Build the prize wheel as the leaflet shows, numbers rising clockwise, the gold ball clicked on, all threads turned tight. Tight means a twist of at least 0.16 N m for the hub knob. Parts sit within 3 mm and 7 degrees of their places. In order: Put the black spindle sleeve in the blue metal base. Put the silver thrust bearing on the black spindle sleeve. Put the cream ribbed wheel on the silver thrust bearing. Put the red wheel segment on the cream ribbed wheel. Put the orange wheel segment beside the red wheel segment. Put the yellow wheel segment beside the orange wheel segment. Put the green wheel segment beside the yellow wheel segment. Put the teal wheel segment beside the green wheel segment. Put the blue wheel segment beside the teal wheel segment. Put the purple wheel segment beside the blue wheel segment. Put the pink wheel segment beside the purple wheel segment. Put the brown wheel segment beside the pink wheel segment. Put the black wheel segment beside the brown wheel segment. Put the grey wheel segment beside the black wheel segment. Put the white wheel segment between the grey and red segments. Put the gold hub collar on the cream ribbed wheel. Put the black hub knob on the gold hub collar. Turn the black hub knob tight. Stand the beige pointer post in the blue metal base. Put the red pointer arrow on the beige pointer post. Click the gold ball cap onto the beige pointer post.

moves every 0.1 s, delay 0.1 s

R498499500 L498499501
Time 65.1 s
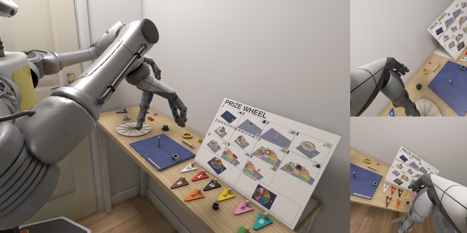C521 R492560395500600500593500538104t509490633i525612635m507613635r489613631e449541307 L467554499500600500407500462104t509510633i525388635m506387635r489387631e399529563

R499497500 L498498500
R499493501e502495502 L499493500e501495500
R498486501e502489502 L499487500e501489500
R498480501e501482501 L498481501e500482500
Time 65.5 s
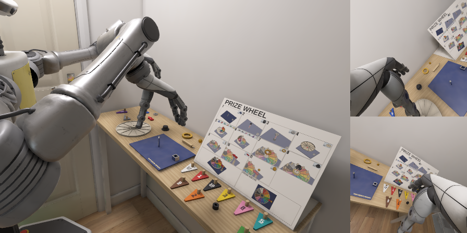C521 R492558396500600500593500538104t509490633i525612635m507613635r489613631e449540307 L467552499500600500407500462104t509510633i525388635m506387635r489387631e399528563

R498476500e502480502 L498476501e500480500
R498473500e503480503 L498473500e501478499
R498476500e503481503 L499476500e501480499
R499481500e502484502 L499482500e501483500
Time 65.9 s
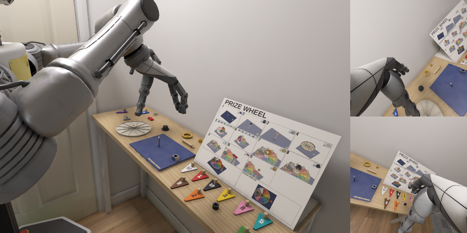C521 R492548396500600500593500538104t509490633i525612635m507613635r489613631e449531308 L467542499500600500407500462104t509510633i525388635m506387635r489387631e399520563

R499480500e502482502 L499480501e500482501
R498478501e502479502 L498477501e500480500
R498480501e502481502 L498480501e500482500
R498480500e502483502 L498481500e501483500
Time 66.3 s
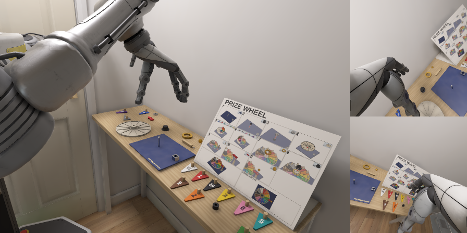C521 R492540396500600500593500538104t509490633i525612635m507613635r489613631e449523308 L467534499500600500407500462104t509510633i525388635m506387635r489387631e399511563

R499478500e502481502 L498479500e501481500
R499478500e502479501 L498477500e501479500
R498477501e502479502 L498477501e500478500
R498476501e502479502 L498477501e500479500
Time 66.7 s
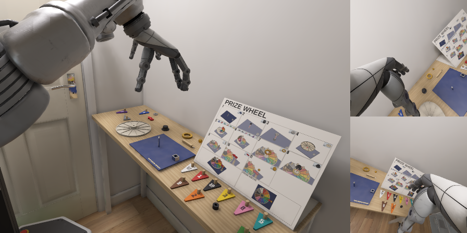C521 R492531395500600500593500538104t509490633i525612635m507613635r489613631e449514308 L467525499500600500407500462104t509510633i525388635m506387635r489387631e399503563

R498478501e502481502 L498479501e501481500
R498478500e502481501 L499478500e501480500
R498478500e501479501 L499477500e501479500
R498480500e501480501 L498480500e500481501
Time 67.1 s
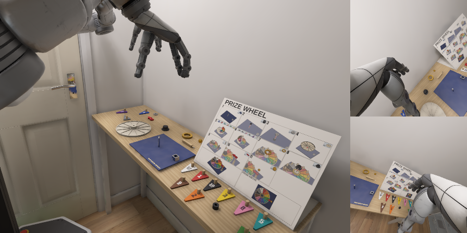C521 R492521395500600500593500538104t509490633i525612635m507613635r489613631e449503308 L467515499500600500407500462104t509510633i525388635m506387635r489387631e399491563

R498485501e501484501 L498486501e500485501
R498491501 L498492501
hold
hold
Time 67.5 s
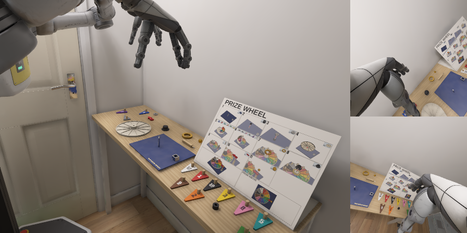C521 R492517396500600500593500538104t509490633i525612635m507613635r489613631e449498307 L467511499500600500407500462104t509510633i525388635m506387635r489387631e399487563

hold
hold
hold
B501497499
B505489495
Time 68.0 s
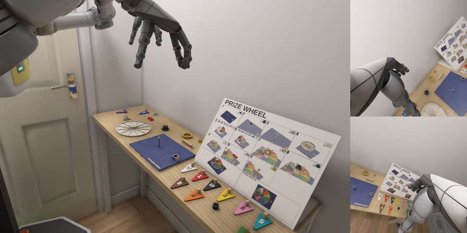C521 R492517395500600500593500538104t509490633i525612635m507613635r489613631e449498307 L467511499500600500407500462104t509510633i525388635m506387635r489387631e399487563

B510478491
B515467486
B519458482
B523450478
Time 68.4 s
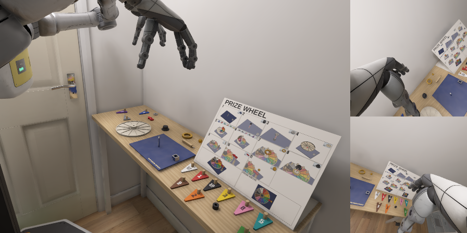C521 R497516387500600499594500535104t509490633i525612635m507613635r489613631e453498299 L474511492500600500406500465104t509510633i525388635m506387635r489387631e408487556

B525444475
B527439474
B527438473
B527438473
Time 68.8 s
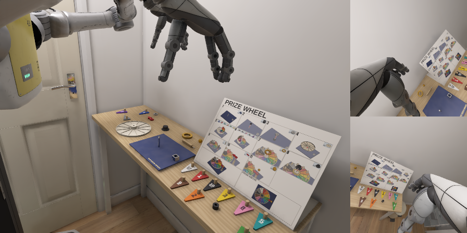C521 R512517358500600500596500529104t509490633i525612635m507613635r489613631e461498274 L497511464500600500404500471104t509510633i525388635m506387635r489387631e435487533

B526441474
B525445476
B521452479
B518461483
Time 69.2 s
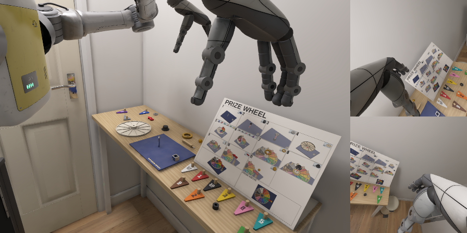C521 R526517325500600500598500521104t509490633i525612635m507613635r489613631e469498246 L519511432500600500402500478104t509510633i525388635m506387635r489387631e462487507

B514471487
B509481492
B503491496
hold
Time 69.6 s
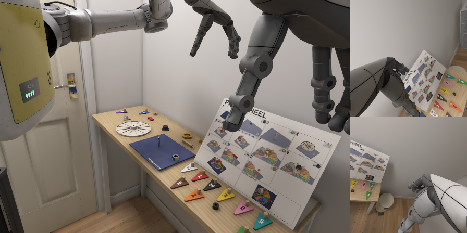C521 R533517308500600500598500518104t509490633i525612635m507613635r489613631e473498231 L530511415500600500402500482104t509510633i525388635m506387635r489387631e475487493

hold
hold
hold
hold
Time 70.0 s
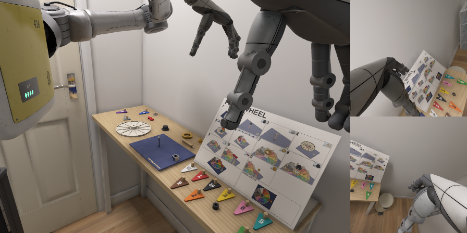C521 R532517309500600500598500517104t509490633i525612635m507613635r489613631e472498231 L529511415500600500402500483104t509510633i525388635m506387635r489387631e476487492

R500500499
hold
hold
hold
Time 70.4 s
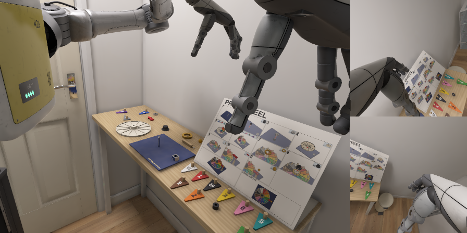C521 R533517307500600500598500517104t509490633i525612635m507613635r489613631e472498231 L530511414500600500402500483104t509510633i525388635m506387635r489387631e476487491

hold
hold
Lr500509501
Lr499540495
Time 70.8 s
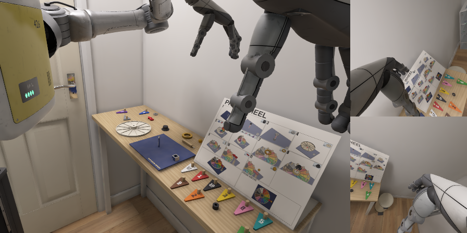C521 R533517308500600500598500517104t509490633i525612635m507613635r489613631e472498231 L530511414500600500402500483104t509510633i525388635m506387635r489387631e476487491

Li501500500r500566467
Lr500555446
Lr502527452
Lr501505475
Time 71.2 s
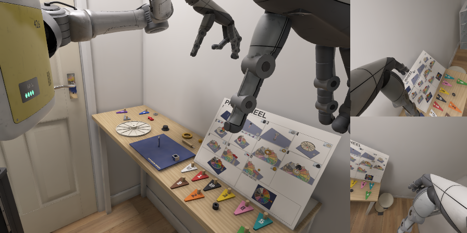C521 R533517308500600500598500517104t509490633i525612635m507613635r489613631e472498231 L529511414500600500402500483104t509510633i526388635m506387635r488453600e476487491

Lr501500491
Lr500499494
L499504499t501495501i500504501m500503500e500499500
L500513497500501500500t501491501i500508501m500507500r500500498e499498501
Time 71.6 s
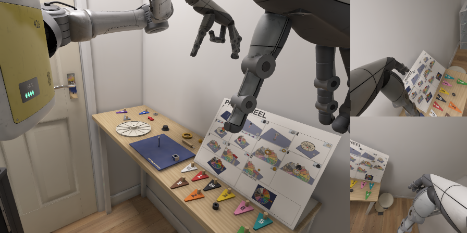C521 R533517308500600500598500517104t509490633i525612635m507613635r489613631e472498231 L530511414500600500402500483104t509510633i526388635m506387635r489457573e476487491

L501527493500502500500t502489500i500510500m500510500e501505500
L503543489500504499500t502490500i500510500m500511500e505522498
L504554485500505499500t502491500i500509500m500511500e509535494
L505558484500506499500t502490500i500510500m500511500e509541493
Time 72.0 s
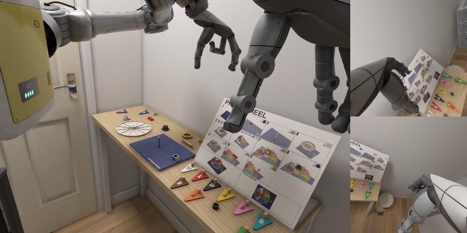C521 R532517308500600500598500517104t509490633i525612635m507613635r489613631e472498231 L531525410500600501401500487081t511497634i526400636m506399635r489457571e478494490

L505559484500507498500t502490500i500510500m500511500e506542493
Re502502501 L505559484499508498500t502489500i500510500m500511500e503544494
L504558484499508498500t502490500i500510500m500511500e501550492
L504560484499508499500t502491500i500510500m500511500e500550490
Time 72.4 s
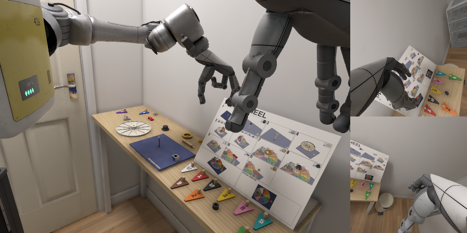C521 R533517308500600500598500517104t509490633i525612635m507613635r489613631e472498230 L533546404501600501400501495058t513486634i526412636m506412635r489457571e479506488

L506559484500508498500t501491500m500510500e499543489
L506559484500508498500t500497500i500506500m500505500e498538489
L505559484499508498500t500498500i500505500m500503500e496538489
L505558484499508498500t500501500i500502500e495538487
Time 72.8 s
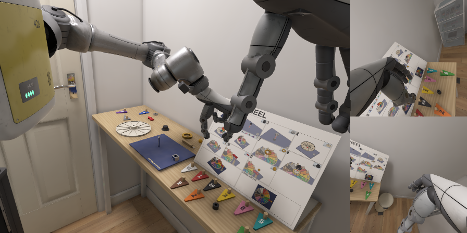C521 R533517308500600500598500517104t509490633i525612635m507613635r489613631e472498231 L535572397503600501400503507037t514476634i526422636m506424635r489457571e479524483

L505559485499507498500t501489498i499506498m500507498r500500499e495537485
L505558485499506498500t500499500i500501500m500501500r500500501e495535483
L505554486499505499500t500499500i500501500m500501500r500500501
L504545488500504499500i500498501m500497501
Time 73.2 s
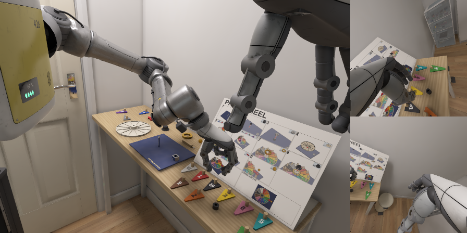C521 R533517308500600500598500517104t509490633i525612635m507613635r489613631e472498231 L538596389504600500402504517026t515470633i525427635m506428634r489457571e477539477

L503532492500503499500i500499500
L502519496
L501509499
hold
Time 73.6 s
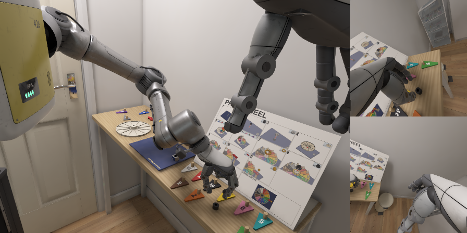C521 R533517308500600500598500517104t509490633i525612635m507613635r489613631e472498231 L539611385505600500403505522031t515473634i525426636m506426635r489457572e475548472

hold
hold
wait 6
L498498501
hold
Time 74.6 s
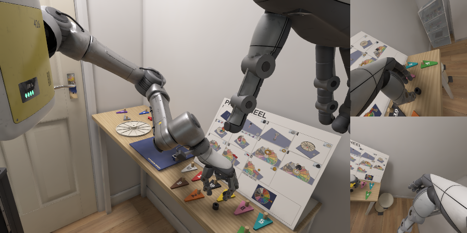C521 R533517308500600500598500517104t509490633i525612635m507613635r489613631e472498231 L539612385505600499403505522031t515473634i525425635m506426635r489457572e475549472

hold
hold
L499507500
L499516499499501499500e498507496
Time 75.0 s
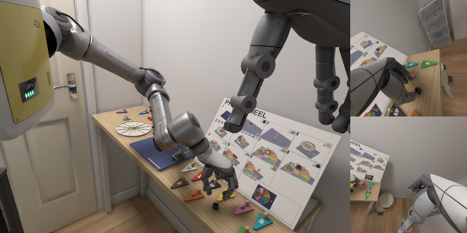C521 R533517308500600500598500517104t509490633i525612635m507613635r489613631e472498231 L539613385505600499403505522031t515473634i525425635m506426635r489457572e475549472

L499521499
L499521500t500499500i500502500m500502500
L499516500t501496500i500505500m500505500
L499511500i500505500
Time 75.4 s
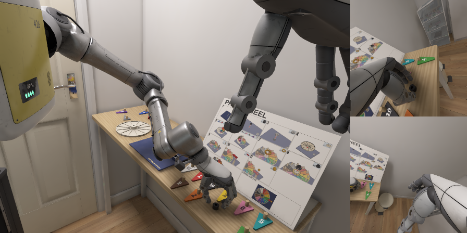C521 R533517308500600500598500517104t509490633i525612635m507613635r489613631e472498231 L539621385505600499403506523030t515473634i525426635m506427635r489457572e473552470

Li500505500m500505500
L498501501t500497501i500505500m500505500
Li500505500m500505500
Lt500497500i500505500m500505500
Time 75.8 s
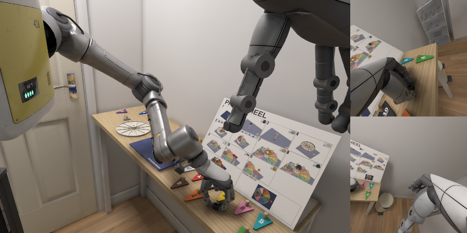C521 R532517308500600500598500517104t509490633i525612635m507613635r489613631e472498231 L539622385506600498403506523019t515468634i525433636m506433635r489457572e473554469

Lt501495500i500506500m500505500
Lt501494500i500506500m500505500
Lt500498500i500501500m500501500
Lt501492497i499502498m500502498r500500499
